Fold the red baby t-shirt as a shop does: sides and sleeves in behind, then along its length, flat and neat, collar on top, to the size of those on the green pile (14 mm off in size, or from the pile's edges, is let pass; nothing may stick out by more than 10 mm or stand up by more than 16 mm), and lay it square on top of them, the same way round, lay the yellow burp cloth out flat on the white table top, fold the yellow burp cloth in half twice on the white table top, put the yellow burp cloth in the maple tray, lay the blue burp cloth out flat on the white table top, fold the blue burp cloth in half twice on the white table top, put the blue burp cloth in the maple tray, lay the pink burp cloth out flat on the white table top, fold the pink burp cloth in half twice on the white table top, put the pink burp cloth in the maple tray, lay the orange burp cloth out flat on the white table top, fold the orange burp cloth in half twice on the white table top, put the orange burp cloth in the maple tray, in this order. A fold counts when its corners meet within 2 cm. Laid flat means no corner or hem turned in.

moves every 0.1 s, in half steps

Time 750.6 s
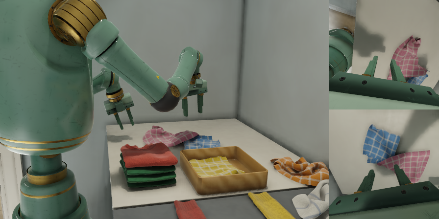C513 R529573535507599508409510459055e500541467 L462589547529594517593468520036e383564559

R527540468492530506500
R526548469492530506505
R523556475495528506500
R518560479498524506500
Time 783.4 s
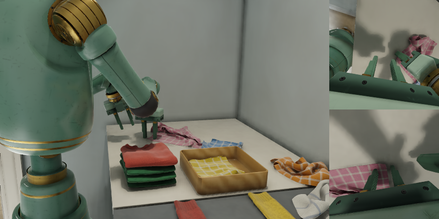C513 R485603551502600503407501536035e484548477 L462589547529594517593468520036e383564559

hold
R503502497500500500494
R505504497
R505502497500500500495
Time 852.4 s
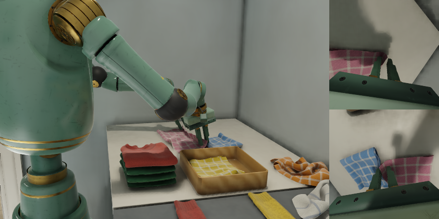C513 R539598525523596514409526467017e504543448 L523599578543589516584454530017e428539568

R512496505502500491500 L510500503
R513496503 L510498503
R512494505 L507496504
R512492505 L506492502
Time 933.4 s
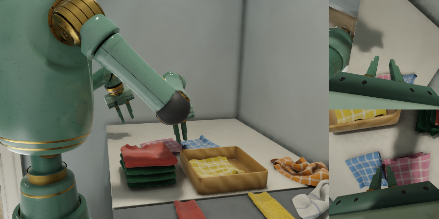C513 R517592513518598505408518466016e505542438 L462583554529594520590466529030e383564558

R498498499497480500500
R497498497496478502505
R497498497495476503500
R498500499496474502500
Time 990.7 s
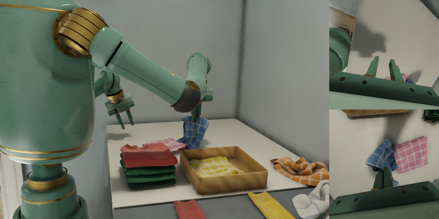C513 R530577527498600503407499464003e514539457 L462591554529594520590466529030e382574548

R470488493
R474490494501500498500
R478494492
R485496496
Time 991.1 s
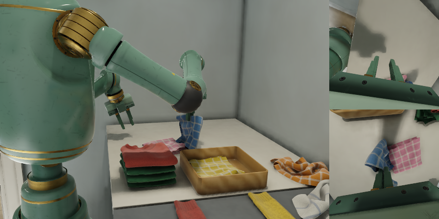C513 R524575525499600503406500465003e515538454 L462591554529594520590466529030e382574548

R494498498
hold
R500500500
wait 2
R498492499501502496500
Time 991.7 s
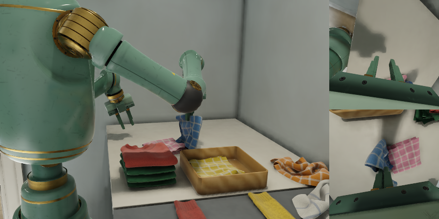C513 R524575525498600503406500465003e515538454 L462591554529594520590466529030e382574548

R497486497502502491500
R495482496503500490500
R495480496505500488500
R496480499503500490500
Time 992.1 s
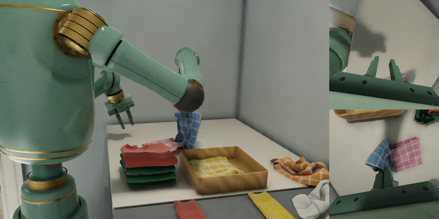C513 R523572524506600506406508465003e516537452 L462591554529594520590466529030e382574548

R496484499502500491500
R496490499501500493500
R498496499
hold
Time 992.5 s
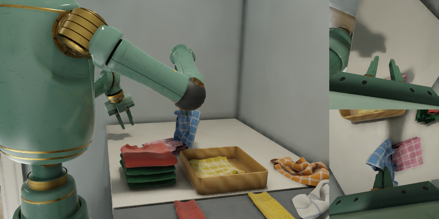C513 R522569524511599507407513465003e517536451 L462591554529594520590466529030e382574548

R500500500
Re494508500
hold
hold
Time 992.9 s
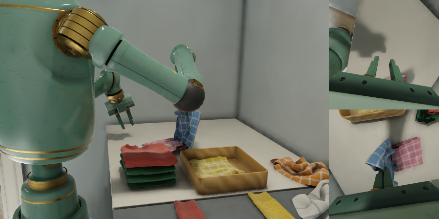C513 R522570524511599507407513465003e516537452 L462591554529594520590466529030e382574549

hold
R504506501500498503500
R512512502500496503500
R517516504499494504500
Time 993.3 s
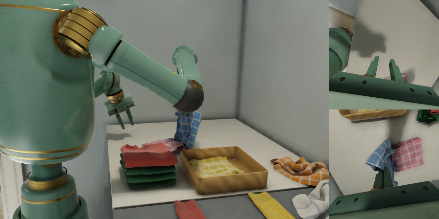C513 R523571524509599507407511464003e515538452 L462591554529594520590466529030e382574549

R519518506499494504500
R519518508500494503500
R522518508500494500500
R525518508501494498500
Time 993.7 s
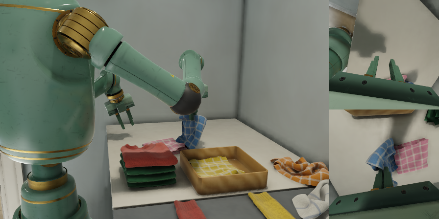C513 R528575526506600506409508459003e514540454 L462591554529594520590466529030e382574549

R528518510501494498500
R528522510501496496500
R528522510501496496500
R527524512503496497500
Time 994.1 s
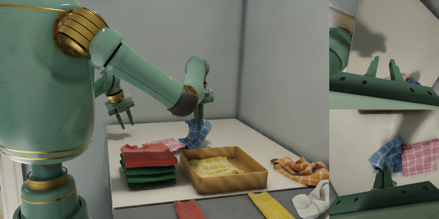C513 R534580528507600507410509457003e512542457 L462591554529594520590466529030e382574549

R527524512504496495500
R525526511504496493500
R523528509
R521530510504498495500
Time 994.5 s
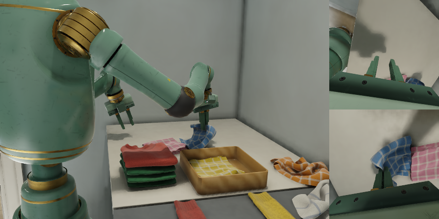C513 R540587531510599508412513454003e510543459 L462591554529594520590466529030e382574549

R518528510504498495500
R516528509502500494500
R515528507502500494500
R512528505502500494500
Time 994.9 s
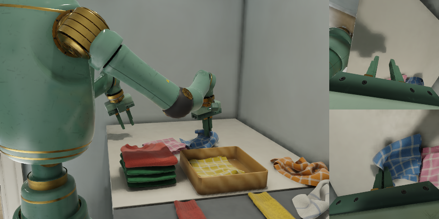C513 R544592533513599510413516454003e509544461 L462591554529594520590466529030e382574549

R509526505504500495500
R507522504504500495500
R506518502
hold
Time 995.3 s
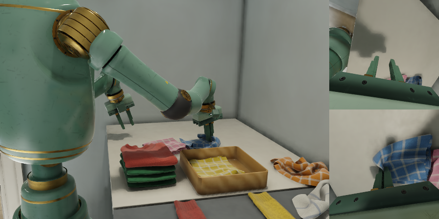C513 R546599534516598512413519454003e508545461 L462591554529594520590466529030e382574549

R500502500
hold
hold
R513500506501498498500
R530500515500498497500
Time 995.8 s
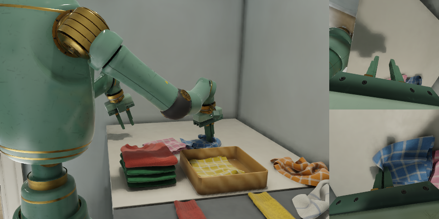C513 R547599534516598512413520454003e508545462 L462591554529594520590466529030e382574549

R539498522
R539492522
R528472513502502501500
R513452500503504503500
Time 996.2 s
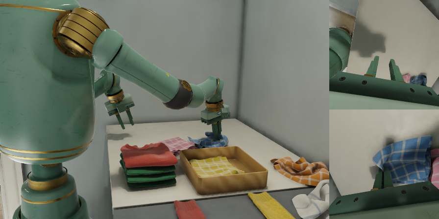C513 R555597538516598512413519454003e509539470 L462591554529594520590466529030e382574549

R494444476503506505500
R478446455504506508528
R472454443504506508500
R474462438504506508500
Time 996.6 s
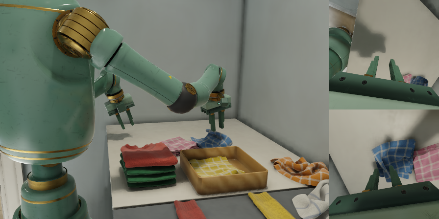C513 R552585530512598515411517459031e512541459 L462591554529594519590466529030e382574549

R476472438505506510500
R479480441505504510500
R482484440504502508500
R484486442504502508500
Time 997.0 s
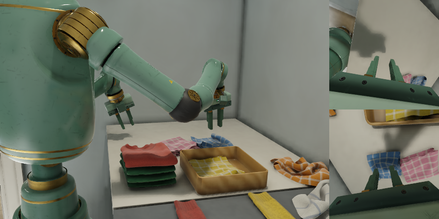C513 R548580519508598518409515462031e513542443 L462591554529594519590466529030e382574549

R482490440504502508500
R482494443505502507500e492504441
R486496449503502505500
R488498458502502504500
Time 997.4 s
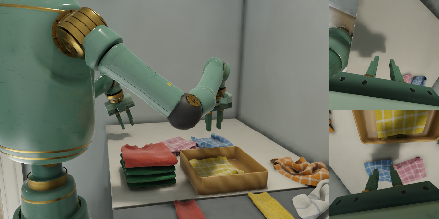C513 R544578505504598522407512464031e512543430 L462591554529594519590466529030e382574549

R494498476
R496500492500500503500
R498500499
hold
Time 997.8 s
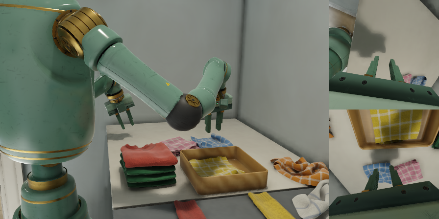C513 R543578502502597522407510465031e511542427 L462591554529594520590466529030e382574549

hold
R499500504497506500500
R499502510497512500500
R500504513497516500500
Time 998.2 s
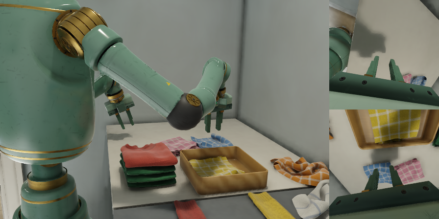C513 R543578502503598521406510467031e512542428 L462591554529594520590466529030e382574549

R498504512496518502500
R498504512495520503500
R498504514496522502504
R500504516494524500500
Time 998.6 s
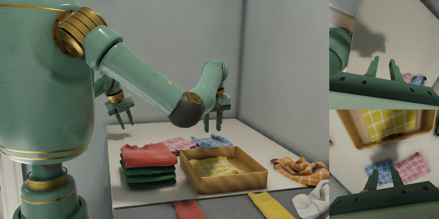C513 R543580506504598517402507483035e513542432 L462591554529594520590466529030e382574549

R500506516493526502500
R497506516493526502500
R496506517493526502500
R497508519493528502500
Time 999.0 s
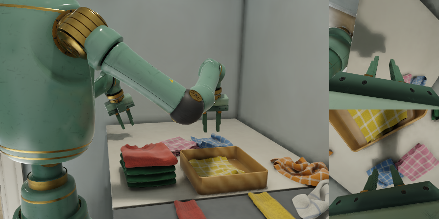C513 R543581509506599510400505503035e514541438 L462591554529594520590466529030e382574549

R499508517493530502504
R499508517493528502500e498504533
R497510516493528502500
R499510517496530502500
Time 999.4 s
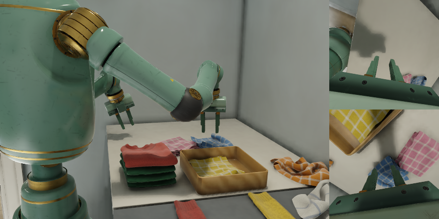C513 R543583513505600503403504525039e514542445 L462591554529594520590466529030e382574548

R497508519496530502500
R496510515497530503500
R494512513500530503505
R496512515502530504500
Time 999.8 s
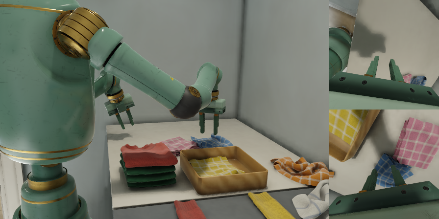C513 R542586517504600501412503547044e513541450 L462591554529594520590466529030e382574548

R496512515502530504500
R496514515503530503500
R498514514503528503500
R498514514500526503500
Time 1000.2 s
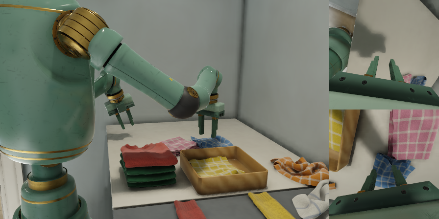C513 R541589520501600502425500566044e512542453 L462591554529594520590466529030e382574548

R497512513500526503500
R495512512502524501500
R495512509502522501500
R496512507503522503500
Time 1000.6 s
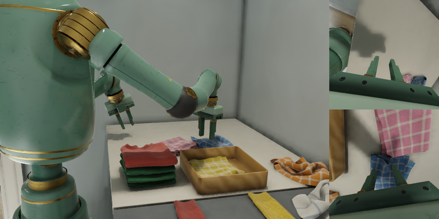C513 R541592523499600502439498579044e511543456 L462591554529594520590466529030e382574548

R496512507503520503507
R496510507502516501500
R499508507502514501500
R499504504
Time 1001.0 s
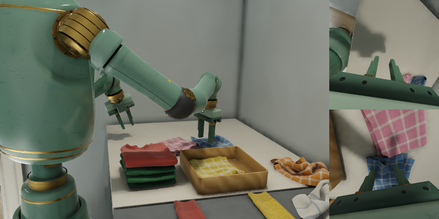C513 R540595525498600503450496587051e510544457 L462591554529594520590466529030e382574548

R499500502500502500500
hold
hold
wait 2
R500502500
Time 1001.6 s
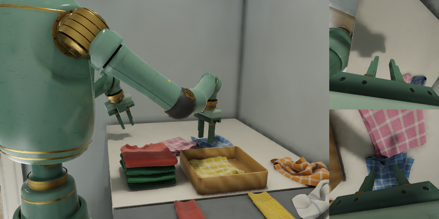C513 R540595525498600503451496587051e510544457 L462591554529594520590466529030e382574548

R501506498
R500510497
R498510499
R500510500
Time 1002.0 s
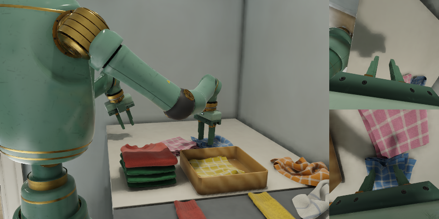C513 R540597525498600503451496587051e510544458 L462591554529594520590466529030e382574548

R500512500
R500512500
R501510498
R498510499
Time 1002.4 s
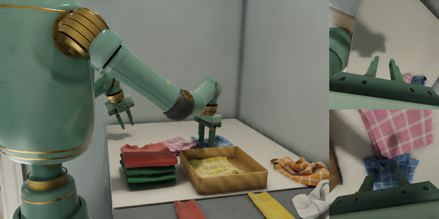C513 R541600525498600503451496587051e509545458 L462591554529594520590466529030e382574548

R497510500
R497510500
R500510500
R500508500
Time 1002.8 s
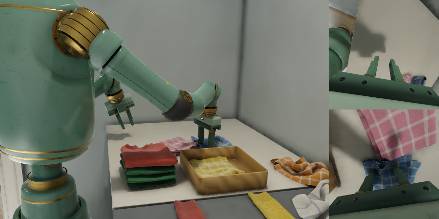C513 R540602525498600503451496587051e509545458 L462591554529594520590466529030e382574548

R500498500
hold
R500500500
hold
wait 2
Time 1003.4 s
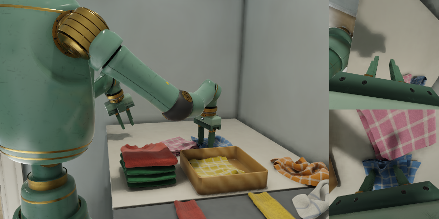C513 R540602525498600503451496587051e509545458 L462591554529594520590466529030e382574548

R499500502500500500507
R496500505500500500514
R495500506
R495500506500500500507
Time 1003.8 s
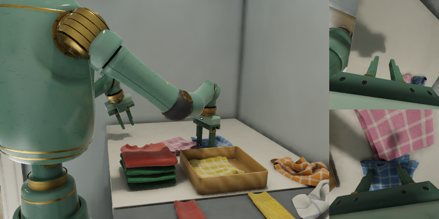C513 R540602526498600503451496587072e508545459 L462591554529594520590466529030e382574548

R496502507
R496502507500500500508
R494502508
R494502508500500500497
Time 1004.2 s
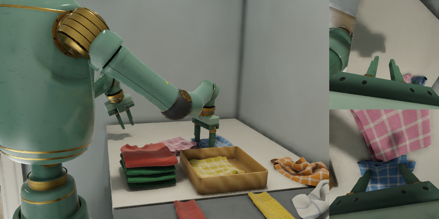C513 R539602527498600503451497587077e508545461 L462591554529594520590466529030e382574548

hold
hold
hold
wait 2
R496488505500508500513
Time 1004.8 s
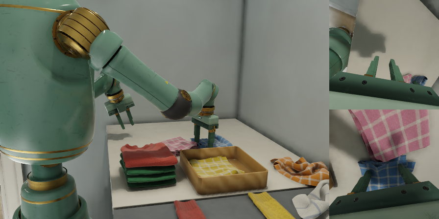C513 R539602528498600502451497587077e508545461 L462591554529594520590466529030e382574548

R492478509497518497530
R486482520494524498500
R480492530493526496500
R486498522495518496500
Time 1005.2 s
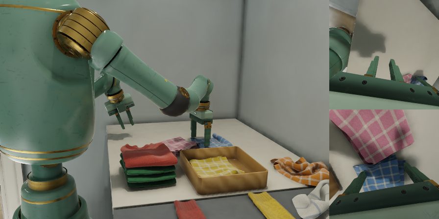C513 R535599533501600498468502595107e507544466 L462591554529594520590466529030e382574548

R495500506498506499500
hold
hold
hold
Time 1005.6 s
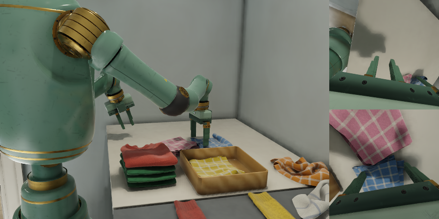C513 R535599533501600498469502595107e507544467 L462591554529594520590466529030e382574548

R500502500
R500506500
R500508500
R499508502
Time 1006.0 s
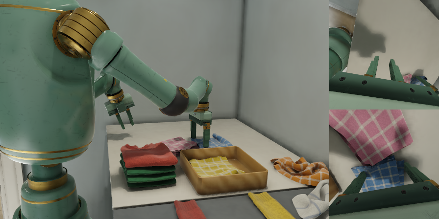C513 R535600533501600498469502595107e506544467 L462591554529594520590466529030e382574548

R499508502499498502500
R498508499
R500506500
R500506500
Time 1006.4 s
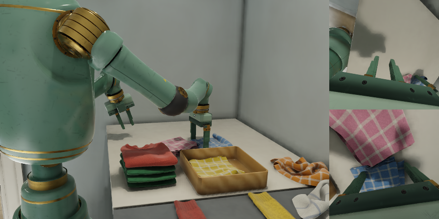C513 R535602533500600497468503595107e506544468 L462591554529594520590466529030e382574548

R498508499
R498510499
R500498500
hold
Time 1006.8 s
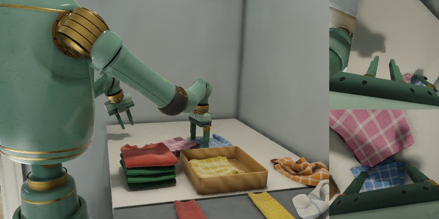C513 R535602533500600497468503595107e506544469 L462591554529594520590466529030e382574548

hold
R498500499
hold
hold
R498500499500498500497
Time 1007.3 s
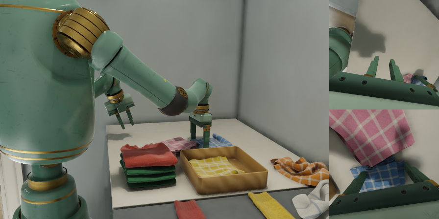C513 R535602533500600497468503595107e506544468 L462591554529594520590466529030e382574548

R497500497500496500495
R498500496501496498500
R498500496501494498497
R498500496500494500500
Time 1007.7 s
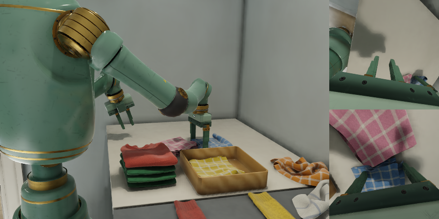C513 R535602532501600497465503594099e506545467 L462591554529594520590466529030e382574548

R498500496500494500497
R498500496500494500500
R498498496500494500497
R498498496502494501500
